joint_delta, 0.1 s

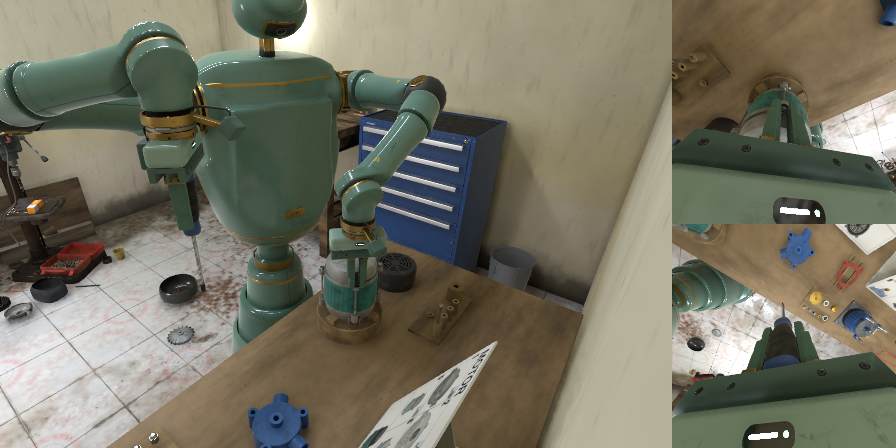R joints 119 63 -96 105 150 -127 28, 425 -332 413, 0 0 -100, 87 -49 0, 29. L joints 103 0 -121 84 122 -72 70, 442 -21 176, 1 1 -100, -48 -88 -2, 10. Torso joints 408. Base. Camera 971 -456 676, -72 52 -47, 58 82 1

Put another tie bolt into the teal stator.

R500500500500500500500490 L498500501497503498498490
